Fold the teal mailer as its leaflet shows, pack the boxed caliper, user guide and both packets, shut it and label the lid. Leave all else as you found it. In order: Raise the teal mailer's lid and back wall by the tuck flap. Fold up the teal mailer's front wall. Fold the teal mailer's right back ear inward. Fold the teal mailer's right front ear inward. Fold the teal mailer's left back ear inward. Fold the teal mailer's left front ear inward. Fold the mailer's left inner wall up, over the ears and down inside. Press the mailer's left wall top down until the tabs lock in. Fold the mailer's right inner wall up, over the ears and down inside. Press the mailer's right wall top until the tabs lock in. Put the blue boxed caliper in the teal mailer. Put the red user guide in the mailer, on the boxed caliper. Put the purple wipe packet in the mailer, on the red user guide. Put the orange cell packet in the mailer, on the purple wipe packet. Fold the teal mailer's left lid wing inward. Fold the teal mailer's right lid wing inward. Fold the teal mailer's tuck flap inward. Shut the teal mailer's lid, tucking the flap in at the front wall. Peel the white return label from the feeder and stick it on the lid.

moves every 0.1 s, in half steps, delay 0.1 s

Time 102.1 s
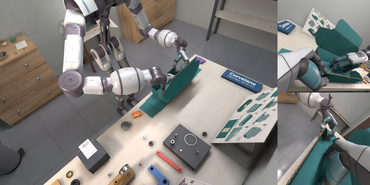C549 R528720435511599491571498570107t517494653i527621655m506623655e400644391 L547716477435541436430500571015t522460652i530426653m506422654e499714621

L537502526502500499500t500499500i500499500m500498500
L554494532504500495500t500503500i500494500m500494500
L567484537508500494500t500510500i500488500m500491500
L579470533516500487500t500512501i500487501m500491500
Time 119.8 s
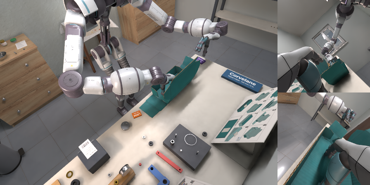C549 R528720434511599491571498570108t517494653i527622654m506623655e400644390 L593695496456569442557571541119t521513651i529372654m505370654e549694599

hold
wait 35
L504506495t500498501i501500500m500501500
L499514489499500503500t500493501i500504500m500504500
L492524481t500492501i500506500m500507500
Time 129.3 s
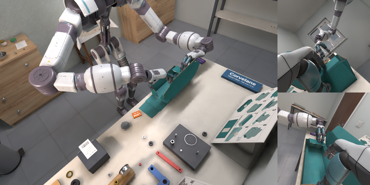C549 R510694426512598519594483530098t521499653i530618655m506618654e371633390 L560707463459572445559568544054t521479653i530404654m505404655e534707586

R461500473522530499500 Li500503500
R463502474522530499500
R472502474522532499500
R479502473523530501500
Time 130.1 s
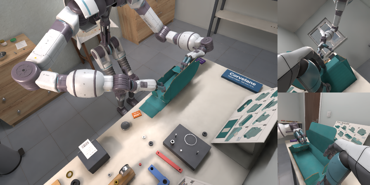C549 R499693415526587542596481479098t521499653i530618655m506618654e350628396 L560707463459572445559568544054t521479653i530405655m505404655e534707586

R482506475522532499500
R480506475522530499500
R481504476522530499500
R482504475522530499500 Li500501500
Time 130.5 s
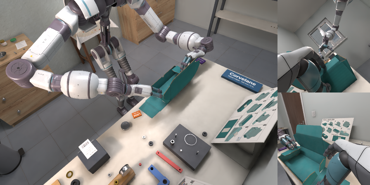C549 R496694410537579549588487454098t521499653i530618655m506618654e343626399 L560707463459572445559568544054t521479653i530405655m505404655e534707586

R483506477522530499500
R483506477522530499500
R481504478522530499500
R487502484516522500500
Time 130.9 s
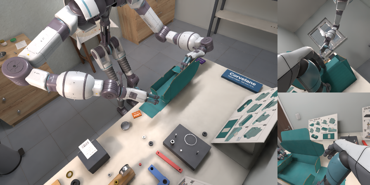C549 R493694405549570552575496434098t521499653i530618655m506618654e338624401 L560707463459572445559568544054t521479653i530405655m505404655e534707586

R494500492507512501500
hold
R502502499500500500500
hold
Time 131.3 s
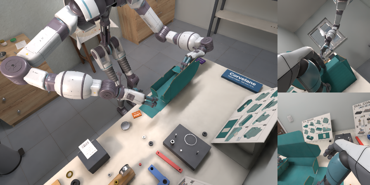C549 R491694404553567552570500428098t521499653i530618655m506618654e335624402 L560707463459572445559568544054t521479653i530405655m505404655e534707586

hold
hold
Rt500497500i500503499m500501500
Rt500487498i500514495m500509497
Rt499474492i500525489m500523491
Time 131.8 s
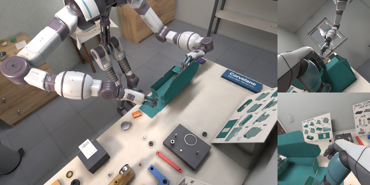C549 R492694404553567552570500429102t521496653i530620654m506618654e336624402 L560707463459572445559568544054t521479653i530405655m505404655e534707586

Rt500467482i500531482m500532484 Li499500500
Rt501473482i500527482m500529483
Rt500485486
Rt500494493i500508494m500510493 Li500501500
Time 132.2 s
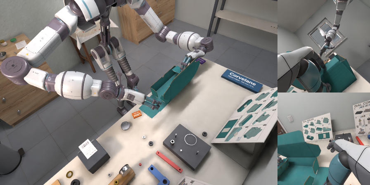C549 R492694404553567552570500429119t522460636i530655634m506654637e336624402 L560707463459572445559568544054t521479653i529405655m505404655e534707586

Rt500497496m500505496
Rt500500499i500499500m500501499 Li501501500
R510522510506500494500
R529556525517498484500i500499501e535532486
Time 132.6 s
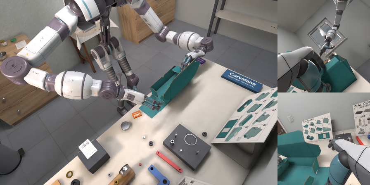C549 R492695404553567552570500429119t522457631i530659631m506660632e336624402 L560707463459572445559568544054t521479653i529405655m505404655e534707586

R534568529517498482500i500501500e548530479
R528548514513502486500t500503502i500498501m500499500e543510479
R518528508509502491500t500502501i500498502m500498502e539490479
R513524511507500492500t500503502i500497502m500499501
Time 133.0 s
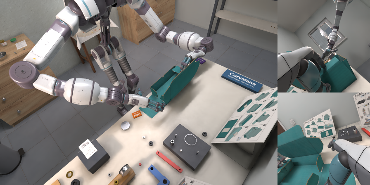C549 R498705409560554559570500429119t522458632i530657632m506658633e344629399 L560707463459572445559567544054t521479653i530405655m505404655e534707586

R513526511506498494500t500506504i500495503m500497501
R516526512506498494500t500500501i500500501m500499501
R524528519506500494500t500499499
R530530530506500494500
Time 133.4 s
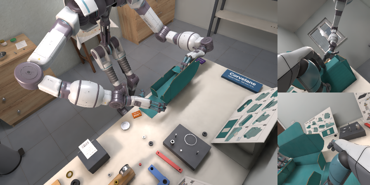C549 R502711412562548562571500430119t522461634i530655635m506656634e351628395 L560707463459572445559568544054t521479653i530404655m505404655e534707586

R534524534t500499499
R536518533i500499501m500501500e515552508
R534514534m500500501 Li500502500
R532512530i500499500m500499501
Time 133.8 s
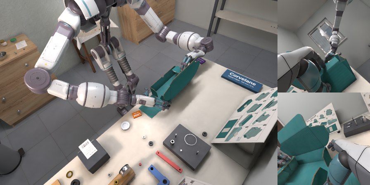C549 R509715419562546563571500430119t522460633i530656635m506657635e356638396 L560707463459572445559568544054t521479653i530404655m505404655e534707586

R521508518
Rt500501501
hold
Rt500502502i500499502m500498502
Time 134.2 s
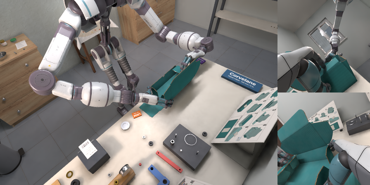C549 R513716423562546563571500430119t522459633i530655635m506656636e360641395 L560707463459572445559568544053t521479653i530406655m505404655e534707586

Rt500504506i500496505m500495505
Rt500507507i500499501m500494506 Lt500501501i500499500
Rt500510508i500500499m500492507
Rt500512507m500491507 Lt501500501
Rt500511506m500489507
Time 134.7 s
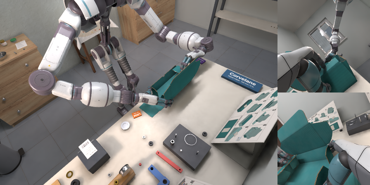C549 R513716423562546563571500430119t522464639i530655636m506649642e360641395 L560707463459572445559567544055t521480654i530405655m505404655e534707586

Rm500489507 Lt501499500
Rt499506503m500500499
Rt500497499i500497502m500498499
Rt500498499i500494504m500495500
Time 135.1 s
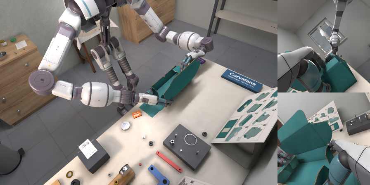C549 R513717422563546563571500430119t522473644i530655635m506642649e360641395 L560707463459572445559567544055t521480654i530404655m505404655e534707586

Rt500503501i500491505m500493502 Lt501499499
Rt500506502 Li500501500
Rt500510504i500492505m500494503
Ri500495503m500494502
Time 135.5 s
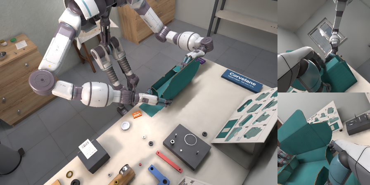C549 R513717422563546563571500429119t522473644i529648639m505638648e361641395 L560707463459572445559567544055t522480653i530404655m505404655e534707586

Rt500508503i500495503m500493503 Li500501500
Rt499507502i500496502m500493502
Rt499507502i500497503m500492503
Ri500497503m500492503
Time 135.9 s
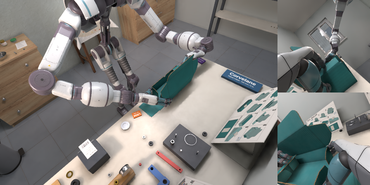C549 R513716422563546563571500429119t522480647i529643643m506636650e360640395 L560707463459572445559568544055t522480653i530405655m505404655e534707586

Rt500506502m500492503
Rt500507503i500496502m500491503
Rt499508503m500490503 Lt500498501
Ri500497502
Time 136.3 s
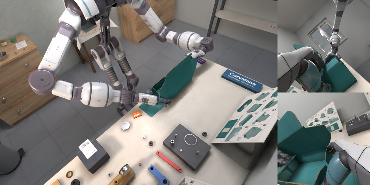C549 R512716422563546562571499429119t522483648i529640645m506633652e360640395 L560707463459572445559567544055t522480653i530405655m505404655e534707586

Ri500494503
Rt500507502i500493503m500490502
Rm500489502 Lt499498500
Rt499507502i501495503
